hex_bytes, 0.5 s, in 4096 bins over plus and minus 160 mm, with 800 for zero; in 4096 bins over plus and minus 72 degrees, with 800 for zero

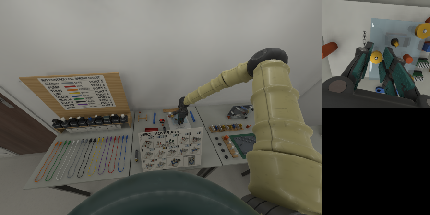R 176 785 611, 0 100 0, 5 0 100, 24. Base. Head -5 45. Camera 856, 0 71 71, 100 0 0

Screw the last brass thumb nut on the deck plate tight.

8008008007FF7F47FFDEA800800800800800
